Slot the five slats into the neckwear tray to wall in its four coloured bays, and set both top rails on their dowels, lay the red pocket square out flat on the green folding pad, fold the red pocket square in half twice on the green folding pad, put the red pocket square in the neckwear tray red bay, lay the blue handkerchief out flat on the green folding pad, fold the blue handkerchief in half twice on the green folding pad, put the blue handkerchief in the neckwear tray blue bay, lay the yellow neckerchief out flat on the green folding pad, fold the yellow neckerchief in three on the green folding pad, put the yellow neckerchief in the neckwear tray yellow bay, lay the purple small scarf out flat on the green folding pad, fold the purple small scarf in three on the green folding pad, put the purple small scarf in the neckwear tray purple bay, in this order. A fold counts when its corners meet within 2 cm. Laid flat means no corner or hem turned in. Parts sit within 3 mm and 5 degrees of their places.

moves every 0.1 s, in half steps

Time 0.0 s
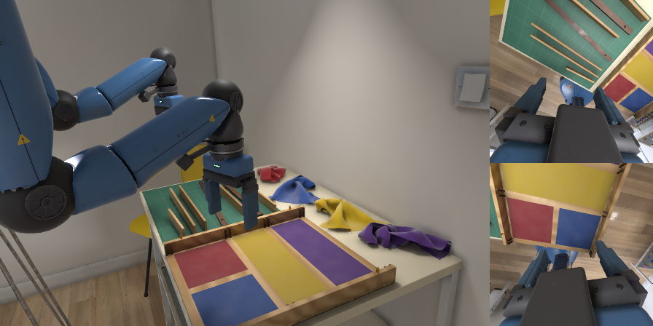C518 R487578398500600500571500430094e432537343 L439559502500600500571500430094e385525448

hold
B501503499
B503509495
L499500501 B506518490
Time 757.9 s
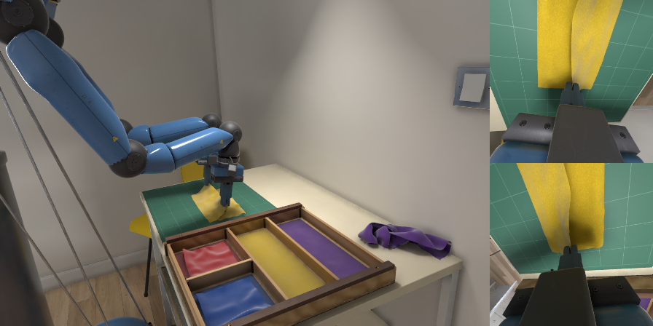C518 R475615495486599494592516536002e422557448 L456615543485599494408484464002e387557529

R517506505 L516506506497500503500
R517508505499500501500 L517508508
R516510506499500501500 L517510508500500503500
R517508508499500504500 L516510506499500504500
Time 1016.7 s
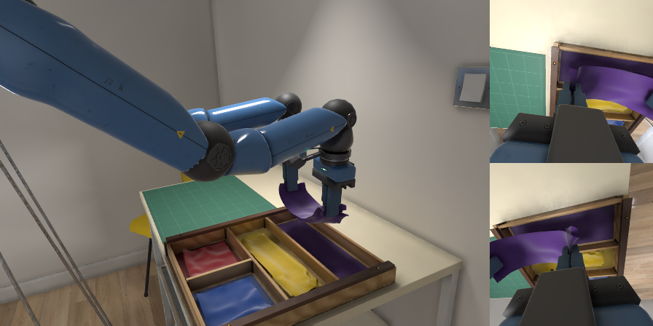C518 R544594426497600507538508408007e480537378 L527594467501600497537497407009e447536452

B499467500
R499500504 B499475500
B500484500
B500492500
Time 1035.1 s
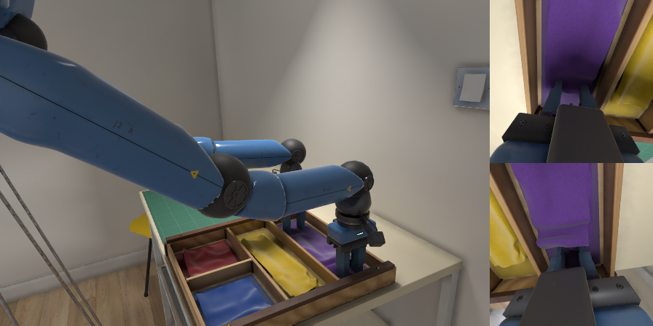C518 R551624409500600501591500541030e486547365 L526624462500600500408500460036e451548442

R505504491
R504506493 L499504501
hold
hold
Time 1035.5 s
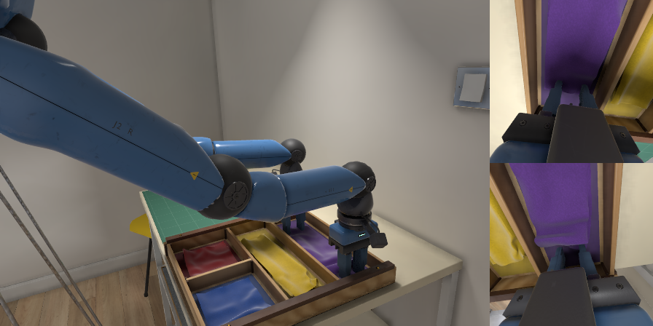C518 R551624408500600501591499540030e486547365 L526624462501600500408500460036e451548443

L500506500
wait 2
R500502497 L500500500
R500496497 L500494500
R500486497 L500486500
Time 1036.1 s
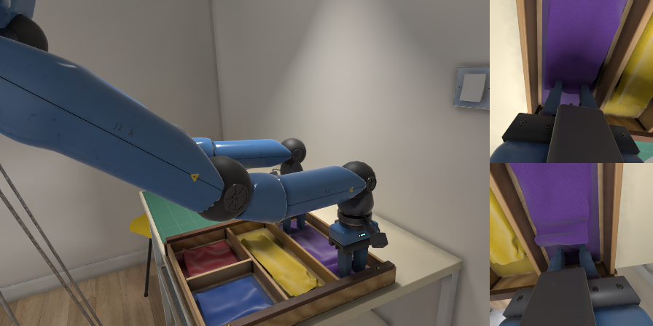C518 R551623408500600501592500540030e486548365 L526623462500600500408500460036e450548442

R500476500501502501500 L497476500499500499500
R499472501506502503500 L497470503493500496500
R499470501512500505500 L496470507486500495500
R497468500517500508500 L496468510481500494500
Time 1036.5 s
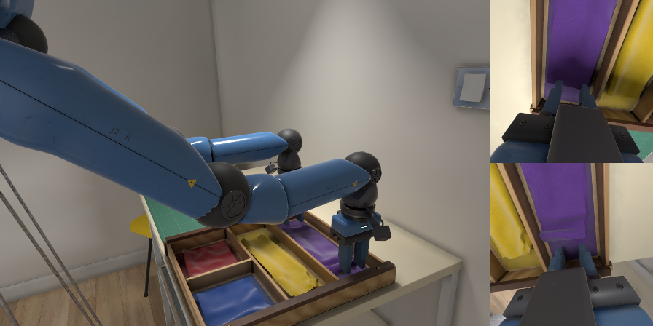C518 R551618408498600505592500540030e486550363 L526617463503600494408500460036e448550444

R497470500520500510500 L496466510478500491500
R497476500516500509500 L498474509483500492500
R499484501512500505500 L497484506488498495500
R499494501506500503500 L499492501
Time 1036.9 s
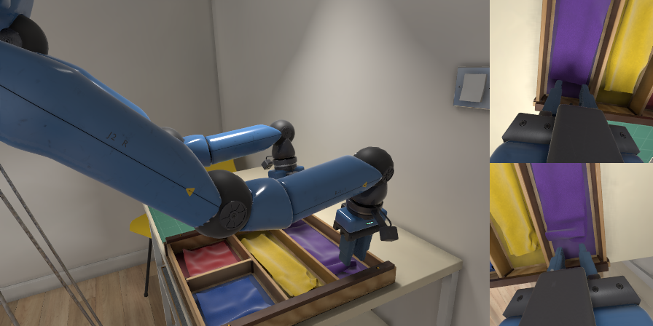C518 R551613408492598518592500540030e486551359 L525611465508598481409500459036e446551448

hold
L500500500
hold
hold
R499498499
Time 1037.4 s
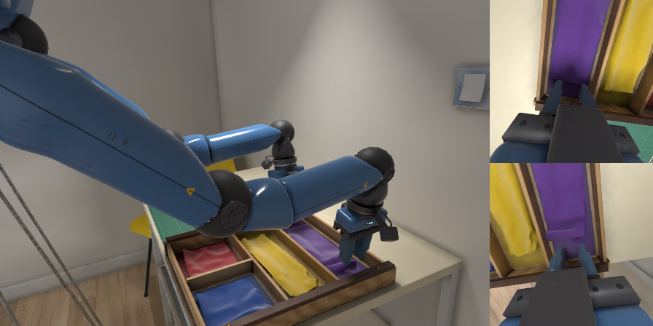C518 R551613408492598518592501540030e486551359 L525611465508598481409500459036e446551448

hold
hold
R500500500
hold
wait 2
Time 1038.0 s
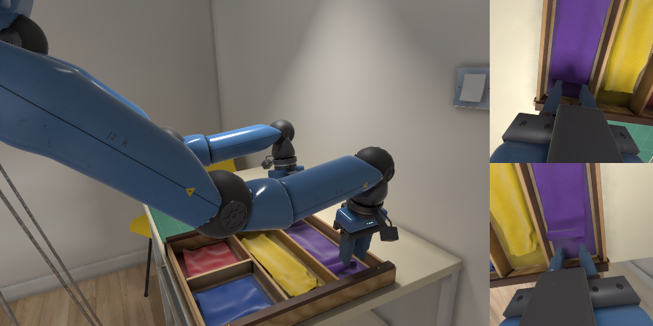C518 R551612408492598518592501540030e486551359 L525611465508598481409500459036e446551448

R496500504496500499506 L500502497504500501500
R492502512493500496500 L501508493510500504500
R488504519488500495500 L504512490516502506500
R485506522485500492500 L505514488519502509500
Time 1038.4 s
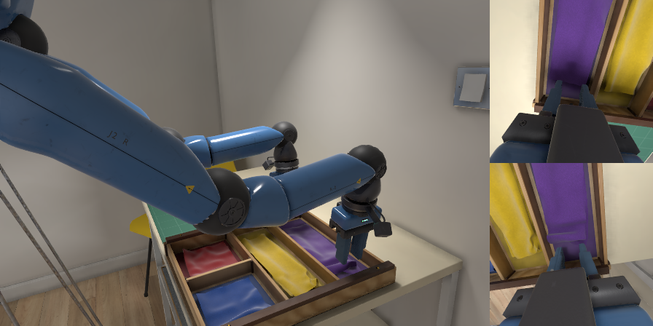C518 R549613411494599513592501540036e485551361 L526613464505599488408500460036e447551446

R483506525483500490500 L505516488519500509500
R484508523483500492500 L505516488517500508500
R491512516488498495500 L503514494510500504500
R496516507 L500512497
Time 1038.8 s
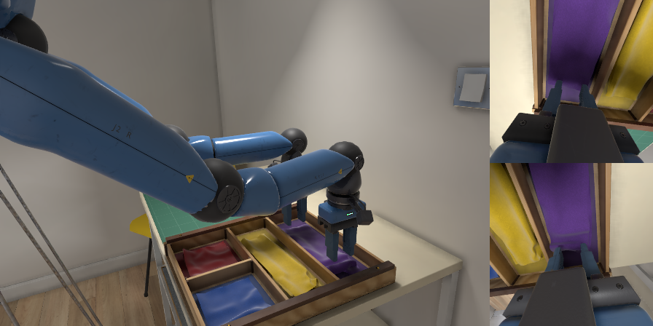C518 R546615415499600502592500540036e483549367 L527616462500600499408500460036e450549442

R496518502499500499500 L500510500
R499516499 L500510500
R500514497 L500510500
R501512496 L500512500
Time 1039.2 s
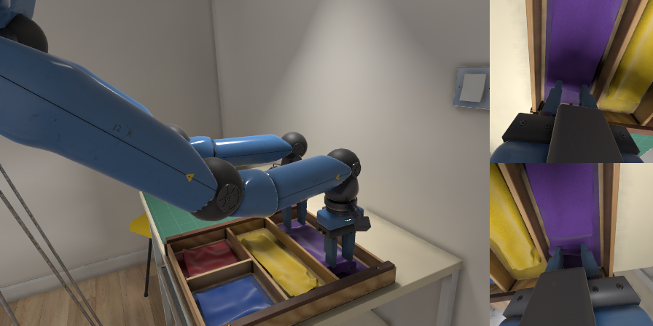C518 R546619415500600500592500540036e483549367 L527619462500600500408500460036e450549442

R503510497 L500512500
R503510497 L500510500
R501508496 L500510500
R501506496 L500508500
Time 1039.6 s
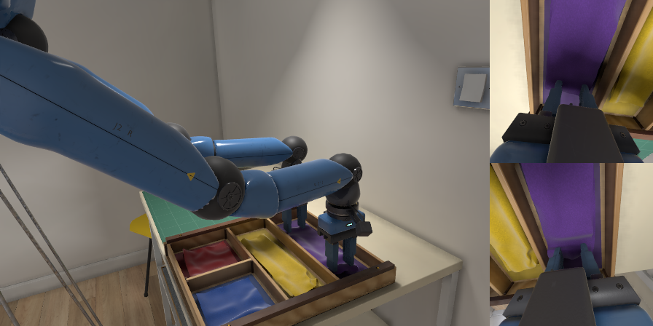C518 R547621415500600501592500540036e483549367 L527622462500600499408500460036e451548442

R500506497 L500504500
R500506500 L500504500
hold
hold
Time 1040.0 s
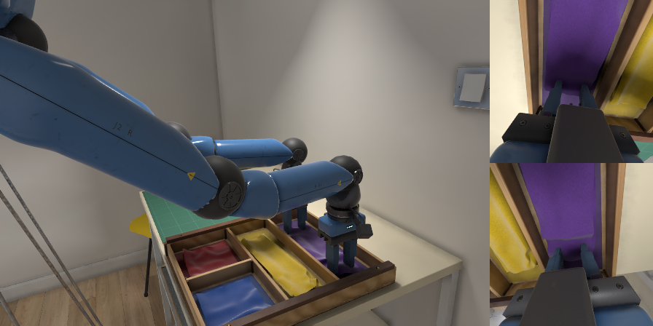C518 R547622414500600501592500540036e484548367 L527623462500600499408500460036e451547442

hold
hold
L500504500
R500504500 L500506500
L500504500
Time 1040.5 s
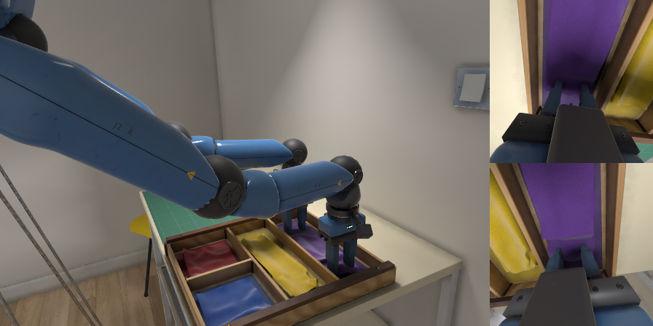C518 R547622414500600501592500540036e484548367 L527623462500600500408500460036e451547442

L499506499
hold
R500506500
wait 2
L500506500
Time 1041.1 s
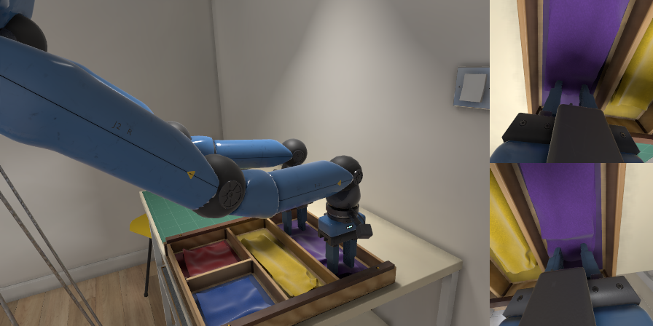C518 R547622414500600501592500540036e484548367 L527624462500600500408500460036e451547442

hold
hold
R501506499
R501506496
R503506494
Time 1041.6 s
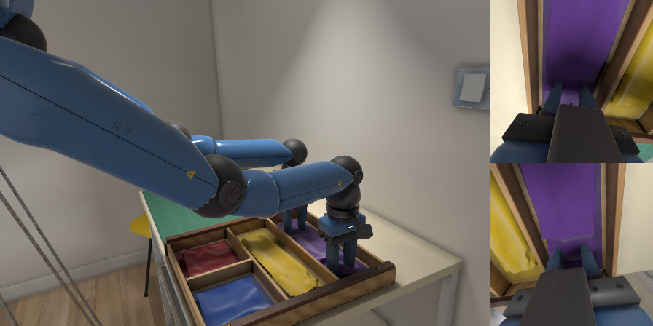C518 R547622414500600501592500540036e484548367 L527624462500600500408500460036e452547442

R503506494
R503506494
R504504493
R504504493
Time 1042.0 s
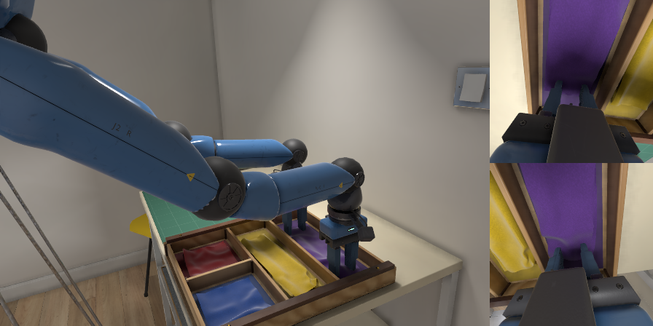C518 R547623413500600501592500540036e484549367 L527624462500600500408500460036e452547442

R504504493
R504504493
R503504494
R503504494
